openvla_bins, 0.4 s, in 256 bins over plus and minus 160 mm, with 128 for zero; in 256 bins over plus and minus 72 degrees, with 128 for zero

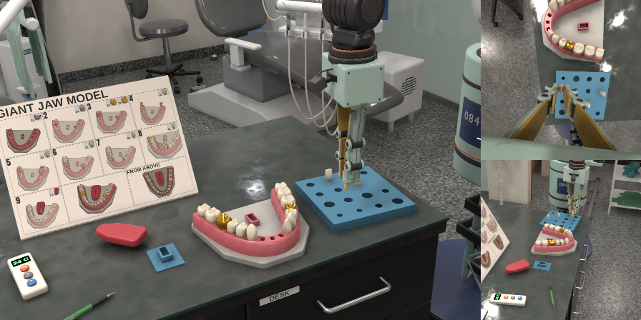R 227 20 1172, 7 89 45, -22 -42 88, 16. Base. Camera 689, -6 -89 -45

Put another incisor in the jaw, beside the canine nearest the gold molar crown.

62 145 92 129 142 135 0 128 128 128
